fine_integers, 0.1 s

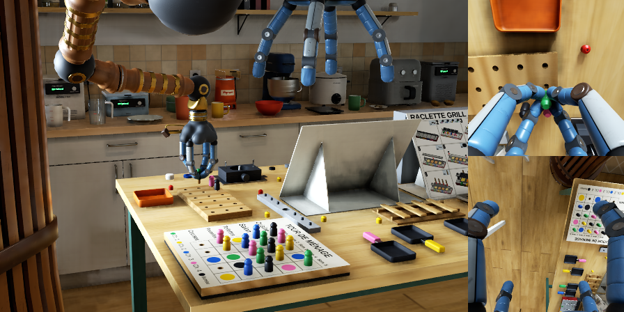R 581 93 477, 0 0 -100, 0 100 0, 195, tips 0 -110 179, 109 0 179, 0 109 179, -109 0 179. L 62 806 72, 0 0 -100, -99 11 0, 12, tips 0 15 178, 15 0 177, 0 -16 177, -16 0 177. Camera 748 -871 551, -31 92 -23, 95 32 0
58073,9256,47692,1,-31395,45,19540,0,-10957,17894,10936,-12,17900,0,10936,17900,-10936,-11,17900,6152,80645,7191,20936,-23413,-35,1179,0,1528,17774,1547,-47,17739,-30,-1611,17736,-1601,40,17713

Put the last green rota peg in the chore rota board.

58048,9207,47711,24,-31398,37,19540,0,-10956,17894,10935,-12,17900,0,10935,17900,-10935,-12,17900,6939,78829,10794,20926,-23404,6,0,0,-828,16171,-1706,52,15382,55,1791,15333,1648,-59,15361
